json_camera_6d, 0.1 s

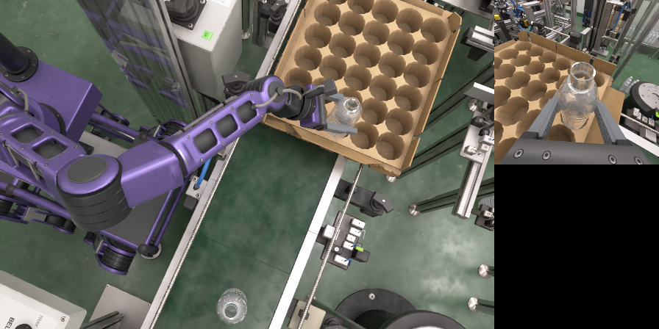R 226 -107 971, 79 9 60, 4 98 -21, 57. Camera 1048, 0 -21 -98
{"arm": {"position": [0.226, -0.107, 0.971], "rotation": [0.607, -0.192, -0.772, 0.044, 0.977, -0.209], "gripper": 0.057}}

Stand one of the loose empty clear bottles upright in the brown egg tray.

{"arm": {"position": [0.226, -0.106, 0.973], "rotation": [0.613, -0.191, -0.766, 0.044, 0.977, -0.208], "gripper": 0.080}}
